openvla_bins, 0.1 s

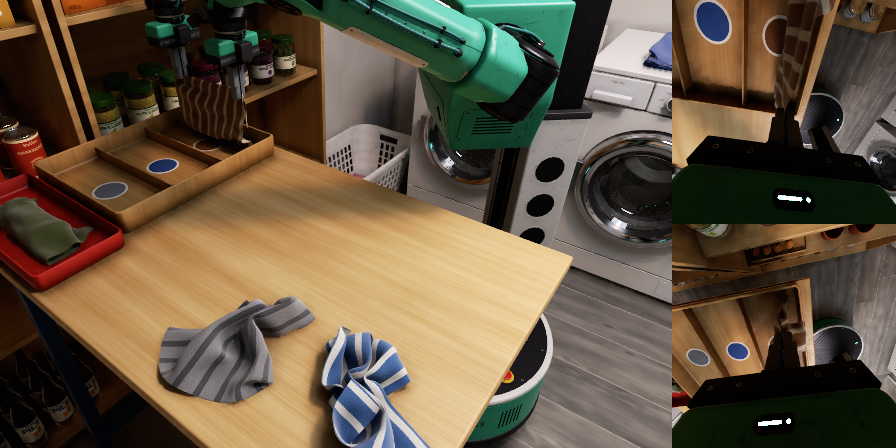R -372 -363 1194, 1 81 58, 61 -46 64, 3. L -215 -289 1095, 1 82 58, 61 -46 64, 2. Base. Camera 551, -1 -81 -58

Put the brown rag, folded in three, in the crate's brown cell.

125 135 128 128 128 128 13 124 135 128 128 128 128 0 128 128 128
